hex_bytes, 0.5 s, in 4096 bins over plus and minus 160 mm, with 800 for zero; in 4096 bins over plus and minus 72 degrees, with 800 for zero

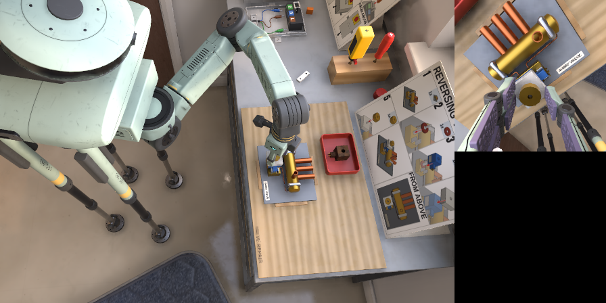R 143 948 404, 0 100 0, -58 0 -81, 41. Base. Camera 1053, 0 92 40, 100 0 0

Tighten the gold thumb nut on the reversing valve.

7F180180D8077FF326A80800800800
